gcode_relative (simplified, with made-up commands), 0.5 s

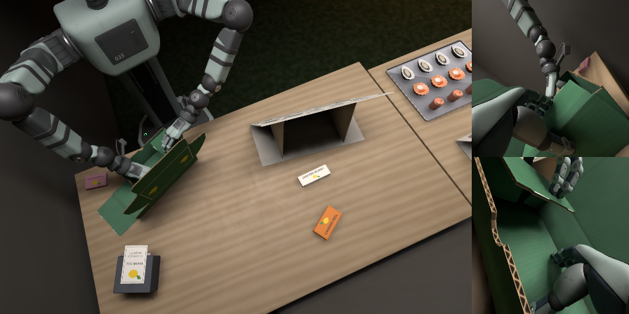R 473 -180 793, 2 3 -100, 76 64 4, 81, tips 13 -11 102, 18 89 104, 3 90 105, -10 91 102. L 436 -44 861, 14 -45 -88, -26 84 -47, 67, tips 12 1 105, 18 -78 106, 3 -80 105, -10 -75 103. Base. Camera 928 -10 1732, -33 15 -93, 54 84 -6

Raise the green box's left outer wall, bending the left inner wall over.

T1 G91 G1 X0.0 Y0.0 Z0.0 A0.0 B0.0 C0.0 S73.3
T1 M100 (thumb) -1.4 1.1 0.0
T1 M100 (middle) 1.2 -0.5 0.0
T2 G91 G1 X-0.4 Y2.2 Z-3.9 A4.6 B1.4 C-0.5 S49.4
